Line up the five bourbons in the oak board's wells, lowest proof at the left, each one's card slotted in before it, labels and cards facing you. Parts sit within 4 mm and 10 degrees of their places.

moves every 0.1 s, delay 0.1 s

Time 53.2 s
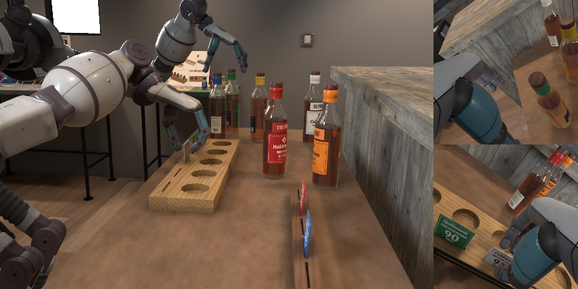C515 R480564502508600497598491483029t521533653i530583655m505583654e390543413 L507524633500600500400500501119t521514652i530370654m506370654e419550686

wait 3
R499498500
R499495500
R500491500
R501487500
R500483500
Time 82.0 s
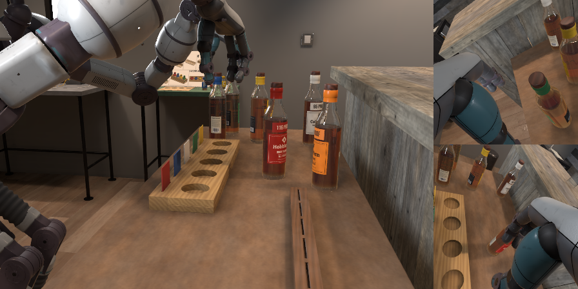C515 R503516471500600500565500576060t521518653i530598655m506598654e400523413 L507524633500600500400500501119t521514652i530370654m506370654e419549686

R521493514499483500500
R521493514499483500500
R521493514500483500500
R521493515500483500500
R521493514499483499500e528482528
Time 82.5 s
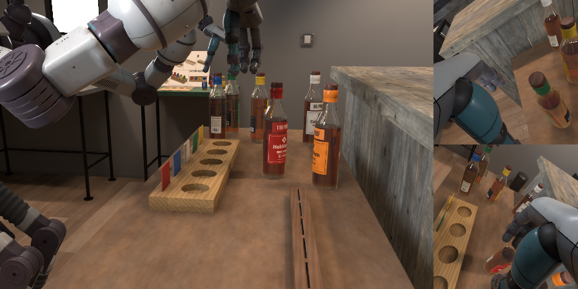C515 R514512478499600501537500593062t521517653i530599655m506599654e417519427 L507524633500600500400500501119t521514652i530370654m506370654e419549686

R521492514499482499500
R520492514500483500500
R519493514500484500500
R517496513499485500500
R516498512499487500500e517477527
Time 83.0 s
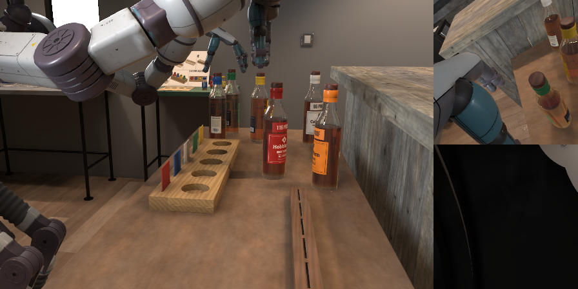C515 R525508485500600501506499600062t521517653i530599655m506599654e432509444 L507524633500600500400500501119t521514652i530370654m506370654e419549686

R517505511499490499500e512479521
R517512509499493499500
R514515507
R510515506
R506511503
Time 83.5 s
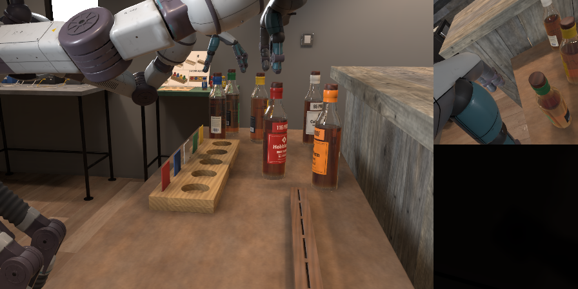C515 R533513490500600500493500600062t521517653i530599655m506599654e439501456 L507524633500600500400500501119t521514652i530370654m506370654e419549686

R504507502
hold
hold
hold
hold
R500502500
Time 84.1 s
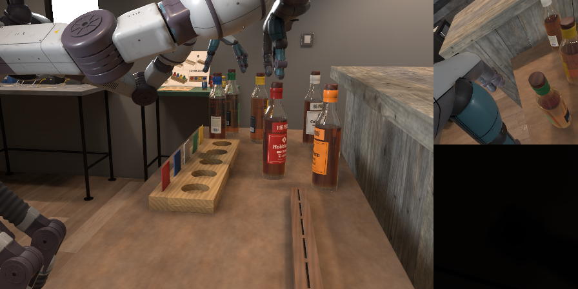C515 R535516491500600500493500600062t521517653i530599655m506599654e440502458 L507524633500600500400500501119t521514652i530370654m506370654e419549686

R500505500t500501500i500499500m500499500
R500509500
R500513499t500502500i500498500
R500517499t501504500i500498500
R501520499t500501500m500499500
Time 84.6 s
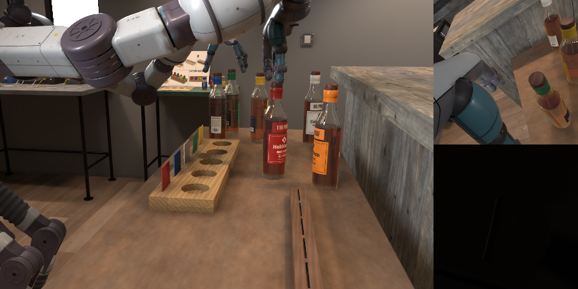C515 R535519491500600500493500600061t521517653i530598655m506598654e439505457 L507524633500600500400500501119t521514652i530370654m506370654e419549686

R501518500t500504500i500496500m500495500
R500515500t500504500i500495500
R499510500i500495500m500495500
R499505500t500501500i500499500m500500501
R500502500t501509499i500494499m500497499
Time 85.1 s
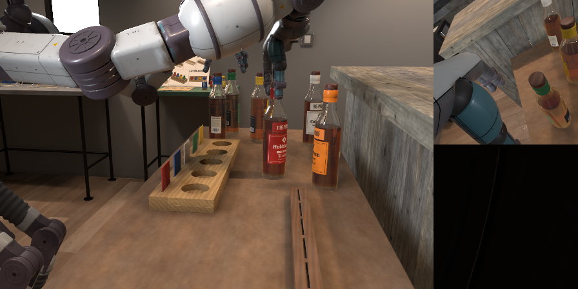C515 R535528491500600500493500600050t521523653i530593655m506593654e438510456 L507524633500600500400500501119t521514652i530370654m506370654e419549686

Rt500500501i500499500m500499500
Rt500501500i500498500
Rt500509498i500493499m500495499
Rt500501500i500499500m500499500
Rt500503500i500497500m500496500
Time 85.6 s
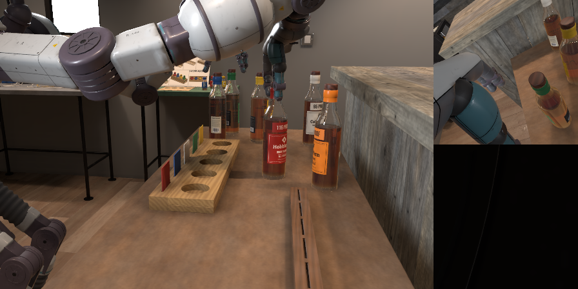C515 R535528491500600500493500600043t522527653i530589654m506591654e438510456 L507524633500600500400500501119t521514652i530370654m506370654e419549686

Rt499500501i500498501m500497501
Rt500503500
Rt500503500i500496500m500495500
Rt500504500i500494500m500495500
Rm500495500
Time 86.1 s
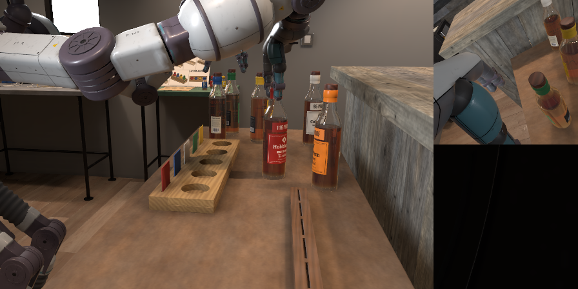C515 R535528491500600500493500600033t521531653i530583655m506586655e438510456 L507524633500600500400500501119t521514652i530370654m506370654e419549686

Rt500503500i500495500m500495500
Rt500503500i500499500m500495500
Rt500503500m500495500
Rt500504500i500501500m500495500
Rt500504500m500500499
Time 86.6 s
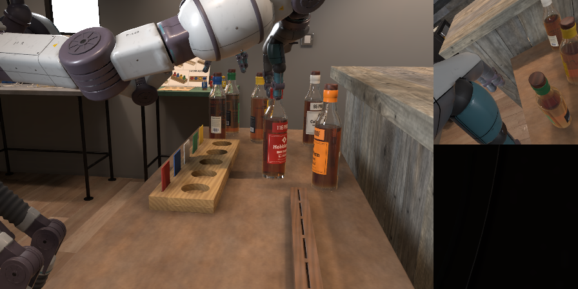C515 R535528491500600500493500600023t522536653i530579655m506578655e438510456 L507524633500600500400500501119t521514652i530370654m506370654e419549686

Rt500509498i500492498m500496498
R500501500t502519494i500485495m500492496
Rt502523492i500482494m500489496e499497497
Rt502521493i499485495
Rt502523492i499484495m501489496
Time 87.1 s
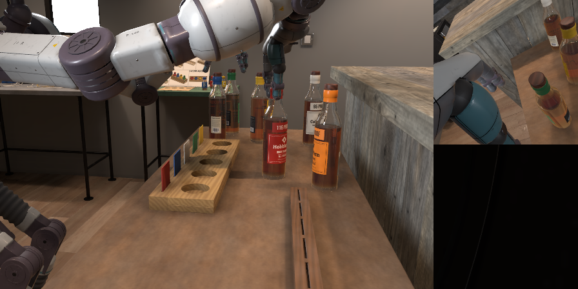C515 R535528491500600500493500600018t522539653i530576654m505577654e438510455 L507524633500600500400500501119t521514652i530370654m506370654e419549686

Rt502522492
Rt502522493i499485495m501490497
hold
hold
R500498500
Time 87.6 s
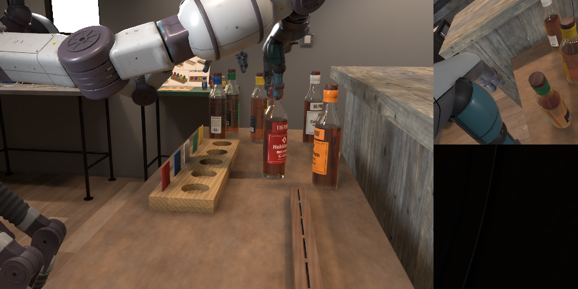C515 R535528491500600500493500600018t522539653i530576654m505577655e438510455 L507524633500600500400500501119t521514652i530370654m506370654e419549686

R500496499
R500493499t502524492i500484495m501490496
R500489500t502528490i500482494m501489495
R499484500t502531488i500480492
R498482500500502500500t503532487i499479491m501488494
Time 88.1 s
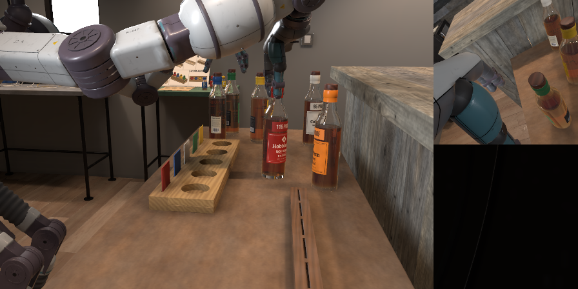C515 R535527491500600500493500600017t522538653i530576655m506576655e438509455 L507524633500600500400500501119t521514652i530370654m506370654e419549686

R496482498500505500500
R494486496500508500500i499480492
R493490494500510500500
R492494493500511500500
R491495493501512500500
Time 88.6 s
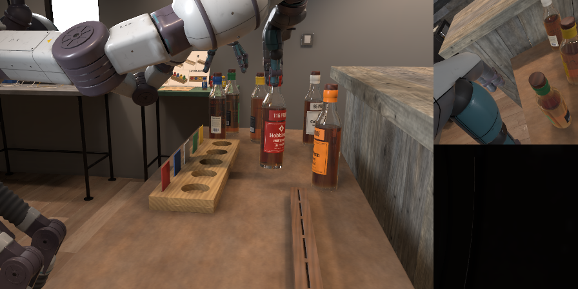C515 R533520489500600499506501600017t522539653i530576654m506577655e435509449 L507524633500600500400500501119t521514652i530370654m506370654e419549686

R490495493501513499500
R489494492500515500500
R488494491500516500500
R488494491501516500500e480506474
R488495491501517500500
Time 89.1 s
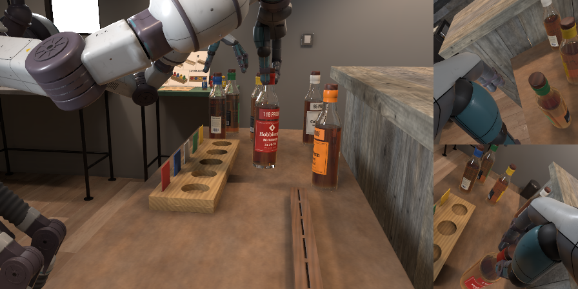C515 R528519485500600499529501596017t522539652i531576654m506577655e428513439 L507524633500600500400500501119t521514652i530370654m506370654e419549686

R488494490500517500500
R488494490500517499500
R488494491501517499500
R488495491501516500500
R489494491500516500500
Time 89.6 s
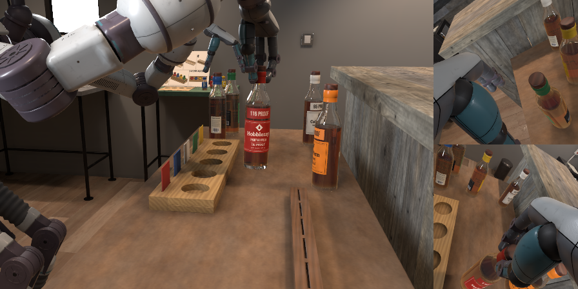C515 R521517480500600500560500580017t522539652i531575654m506577655e415516425 L507524633500600500400500501119t521514652i530370654m506370654e419550686

R489494491500517500500
R488494491500517500500
R488494490500517500500e481496484
R488494490500516500500
R489494491500516499500
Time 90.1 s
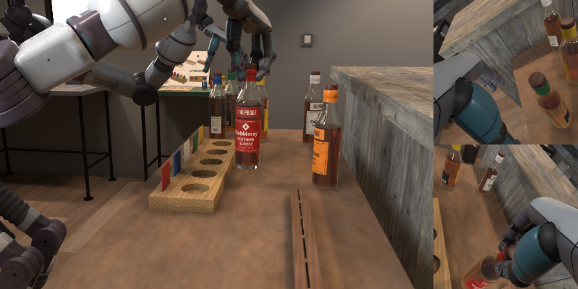C515 R516516475499600500580501560017t522539652i531575654m506577655e408516418 L507524633500600500400500501119t521514652i530370654m506370654e419549686

R489496491500517500500
R488496491500517500500
R487496491500517500500
R487497491500517500500
R488497491500516500500
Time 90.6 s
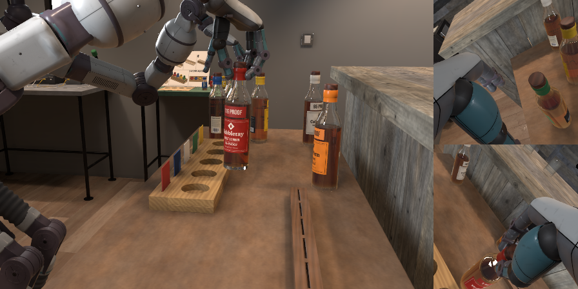C515 R510515470500600500595500532017t522539652i531575654m506577655e399515412 L507524633500600500400500501119t521514652i530370654m506370654e419549686

R489497491499516500500
R489496491499517500500
R488496491500517500500e490494493
R488497490500517500500
R488497490500517500500
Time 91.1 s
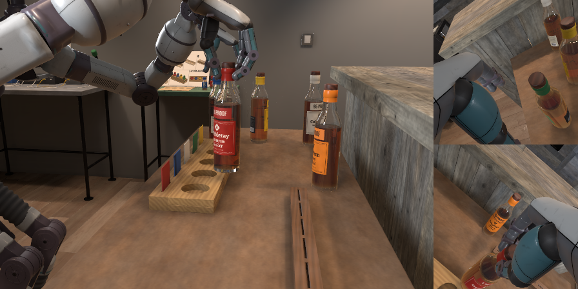C515 R504515465500600500600500502017t522539652i531575654m506577655e393514408 L507524633500600500400500501119t521514652i530370654m506370654e419549686

R488498491499517500500
R488498491499517500500
R488497491499516500500
R489496491500516501500
R489497491500516501500t502531488m501486494
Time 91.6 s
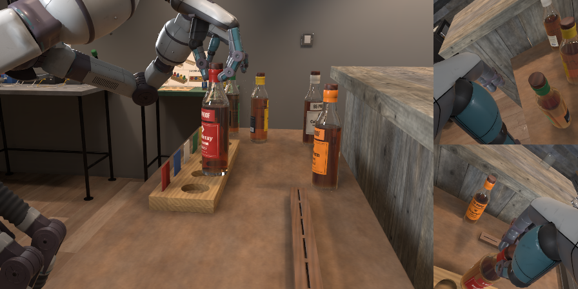C515 R498515460501600500596499470017t522539652i531575654m506577655e390512406 L507524633500600500400500501119t521514652i530370654m506370654e419549686

R490497492499516500500
R491497493499515500500e501495500
R491496493499514501500
R491497493500513501500
R492498494500512500500
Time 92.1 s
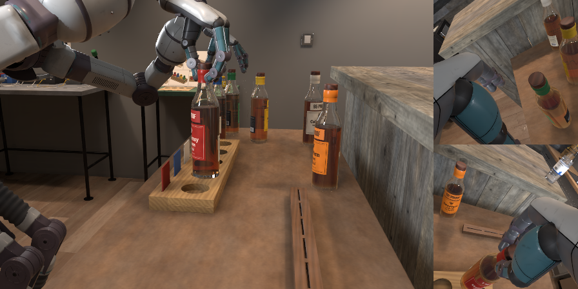C515 R493514455500600500583500444017t522539653i531575654m506577655e389511405 L507524633500600500400500501119t521514652i530370654m506370654e419550686

R493497495499510500500
R493497496499509501500
R494498497500508501500e501496500
R495500497500507500500e497493498
R496502497499504500500
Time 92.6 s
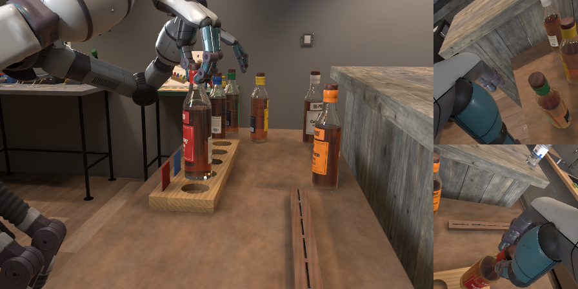C515 R489515453500600500571500430017t522539653i531575654m506577655e390511405 L507524633500600500400500501119t521514652i530370654m506370654e419550686

R497504498499502500500e495495497
R499506499
R499502500
R499500501
hold
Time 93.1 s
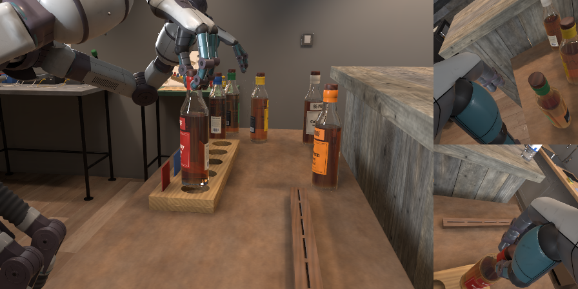C515 R488518451500600500568500427017t522539653i531575654m506577655e388509404 L507524633500600500400500501119t521514652i530370654m506370654e419549686

hold
hold
hold
hold
hold
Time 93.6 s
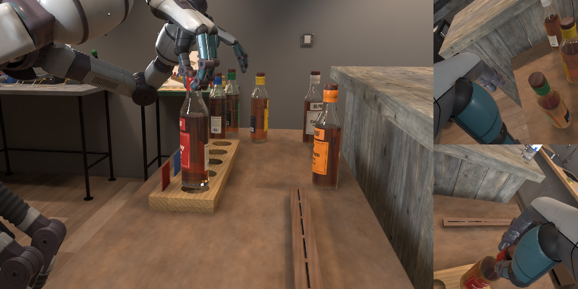C515 R488518452500600500568500427017t522539653i531575654m506577655e388509404 L507524633500600500400500501119t521514652i530370654m506370654e419549686

hold
hold
R499498500
R499500500
R499502500
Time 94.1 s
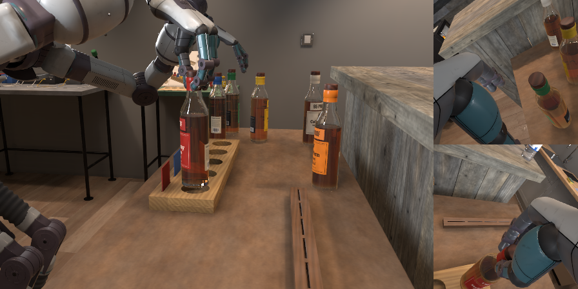C515 R488518452500600500568500427017t522539653i531575654m506577655e388509404 L507524633500600500400500501119t521514652i530370654m506370654e419549686

R499503501
R499503501
R499503500
R499502500
R499501500
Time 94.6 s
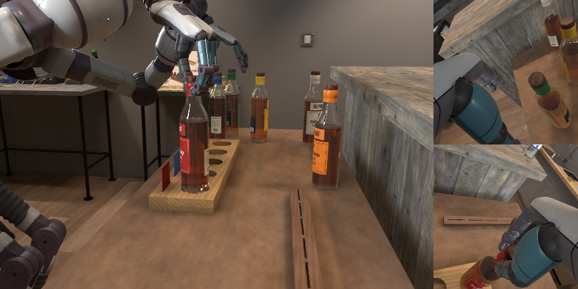C515 R488521452500600499568500427017t522539653i531575654m506577655e387510404 L507524633500600500400500501119t521514652i530370654m506370654e419549686

hold
R500499501
R500498501
hold
hold
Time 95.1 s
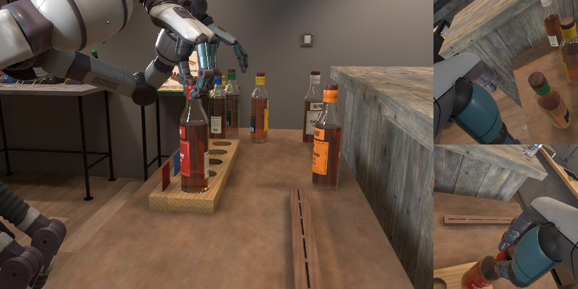C515 R488522452500600499568500427017t522539653i531575654m506577655e386511404 L507524633500600500400500501119t521514652i530370654m506370654e419549686

R499498500
R499499500
R499500500
R499502500
R499502500
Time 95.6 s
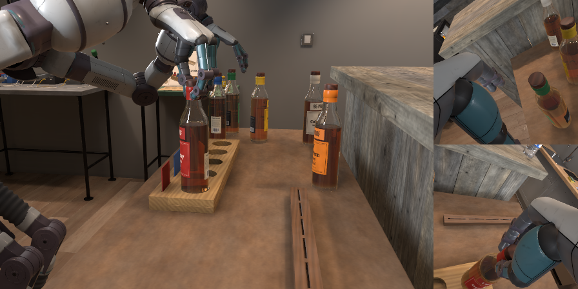C515 R488523451500600499568500427017t522539653i531575654m506577655e386511404 L507524633500600500400500501119t521514652i530370654m506370654e419549686

R500502500
R500501500
R499500501
hold
R500500500
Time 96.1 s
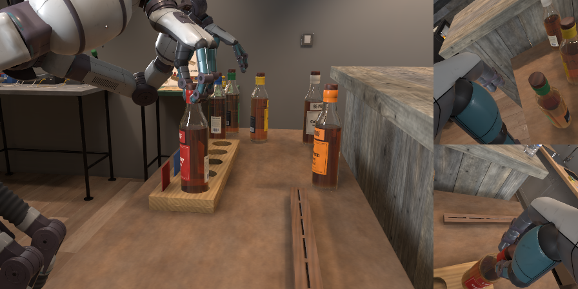C515 R488525451500600499568500427017t522539653i531575654m506577655e385511403 L507524633500600500400500501119t521514652i530370654m506370654e419549686

hold
hold
R500502500t501524492i499485495m501489495
Rt500508498i499495499m500496499
Rt500499500i500501500m500501500
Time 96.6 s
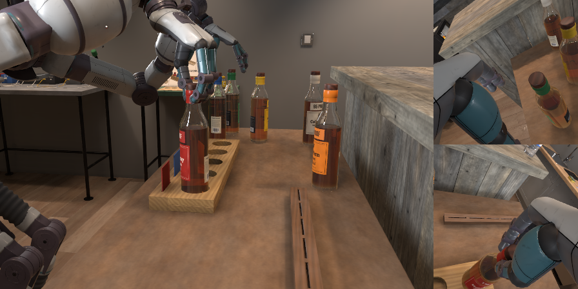C515 R488525452500600499568499427017t522539653i531575654m506577655e386511403 L507524633500600500400500501119t521514652i530370654m506370654e419549686

hold
Ri500501500m500501500
Rt500500499i500501500m500501500
Rt500498500i500503500m500503500
Rt500494500i500507500m500508500
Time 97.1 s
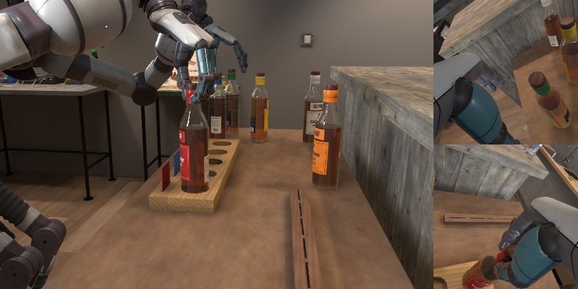C515 R488525452500600499568500427021t522536653i531578655m506578655e386511403 L507524633500600500400500501119t521514652i530370654m506370654e419549686

Rt499489501i499512500m500510500
Rt499488500i499512500m500511500
Rt499489500i499511500m500510500
Rt500490500i500510500m500510500
Rt500494500
